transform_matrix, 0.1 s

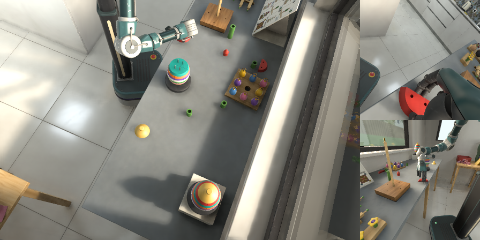R 300 -174 818, 0 2 -100, 6 100 2, 34, tips 14 21 124, 23 69 126, 6 70 125, -10 41 60, -21 40 55. Base. Camera 125 -1168 2061, 8 37 -93, 99 -11 4
matrix: -0.998 0.065 0.000 0.300 0.065 0.998 0.018 -0.174 0.001 0.018 -1.000 0.818; gripper: 0.034; thumb: 0.014 0.021 0.124; index: 0.023 0.069 0.126; middle: 0.006 0.070 0.125; ring: -0.010 0.041 0.060; little: -0.021 0.040 0.055
base: 0.000 0.000 0.000

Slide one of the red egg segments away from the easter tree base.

matrix: -0.984 0.177 0.005 0.294 0.177 0.984 0.017 -0.174 -0.002 0.018 -1.000 0.818; gripper: 0.019; thumb: 0.016 0.026 0.123; index: 0.023 0.066 0.125; middle: 0.006 0.068 0.124
